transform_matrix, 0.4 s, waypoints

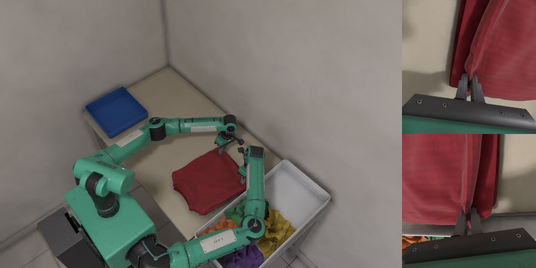R 686 -117 62, -22 0 -98, 98 0 -22, 8. L 722 91 62, -21 0 -98, -98 1 21, 8. Base. Camera -27 -627 1543, 39 47 -79, 76 -64 0
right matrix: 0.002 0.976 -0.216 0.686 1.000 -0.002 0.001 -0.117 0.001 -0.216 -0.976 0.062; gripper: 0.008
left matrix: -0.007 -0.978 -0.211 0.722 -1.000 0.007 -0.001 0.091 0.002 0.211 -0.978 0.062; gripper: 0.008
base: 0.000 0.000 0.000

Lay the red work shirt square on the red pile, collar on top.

right matrix: 0.002 0.979 -0.204 0.692 1.000 -0.002 -0.001 -0.109 -0.002 -0.204 -0.979 0.067; gripper: 0.004
left matrix: -0.005 -0.979 -0.202 0.723 -1.000 0.005 -0.002 0.098 0.003 0.202 -0.979 0.067; gripper: 0.004
base: 0.001 0.000 0.000
